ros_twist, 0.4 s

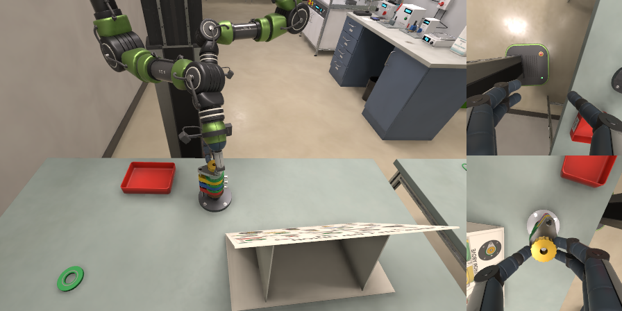R 488 51 1016, -2 -1 -100, -99 -12 2, 31, tips 0 -26 145, 12 22 146, -12 21 146. L 182 92 1022, 0 0 -100, 99 -12 0, 72, tips 0 45 146, 12 -44 147, -12 -44 147. Base. Camera 919 -17 1482, -68 19 -70, 24 97 4

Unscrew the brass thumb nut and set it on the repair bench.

right_twist: {linear: {x: 0.000, y: 0.001, z: 0.000}, angular: {x: 0.00, y: 0.00, z: -0.64}}
right_gripper: {position: 0.038}
right_thumb: {thumb_x: 0.000, thumb_y: -0.050, thumb_z: 0.013}
right_index: {index_x: 0.000, index_y: 0.039, index_z: 0.011}
right_middle: {middle_x: 0.000, middle_y: 0.039, middle_z: 0.011}
left_twist: {linear: {x: 0.000, y: 0.000, z: 0.000}, angular: {x: 0.00, y: 0.00, z: 0.00}}
left_gripper: {position: 0.073}
left_thumb: {thumb_x: 0.000, thumb_y: 0.000, thumb_z: 0.000}
left_index: {index_x: 0.000, index_y: 0.000, index_z: 0.000}
left_middle: {middle_x: 0.000, middle_y: 0.000, middle_z: 0.000}
cmd_vel: {linear: {x: 0.000, y: 0.000}, angular: {z: 0.000}}
